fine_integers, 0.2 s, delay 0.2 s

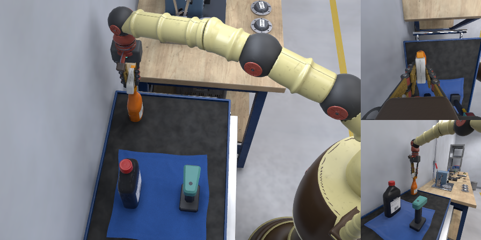R 796 337 214, 0 -1 -100, -71 -71 0, 23. Camera 25 773 1344, 40 -35 -85, -64 -77 1
79608,33693,21354,28984,-12008,106,2345

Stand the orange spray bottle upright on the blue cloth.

79507,33661,23982,29045,-12036,98,69
